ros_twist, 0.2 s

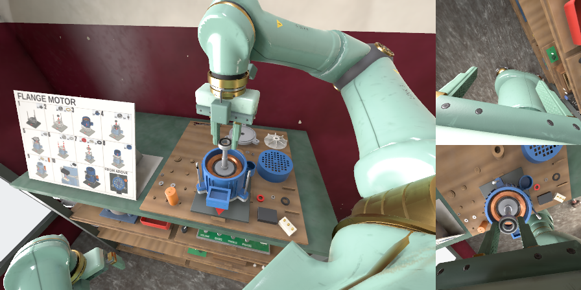R 377 -215 1082, -1 0 -100, -82 -57 0, 34. L 402 191 750, 0 0 -100, 0 -100 0, 110. Base. Head -34 43. Camera 158 -47 1323, 61 -41 -68, -56 -83 0

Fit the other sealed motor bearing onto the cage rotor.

right_twist: {linear: {x: -0.003, y: -0.003, z: -0.068}, angular: {x: 0.00, y: 0.00, z: 0.00}}
right_gripper: {position: 0.022}
left_twist: {linear: {x: 0.000, y: 0.000, z: 0.000}, angular: {x: 0.00, y: 0.00, z: 0.00}}
left_gripper: {position: 0.110}
cmd_vel: {linear: {x: 0.000, y: 0.000}, angular: {z: 0.00}}
head: {pan: 0.00, tilt: 0.00}
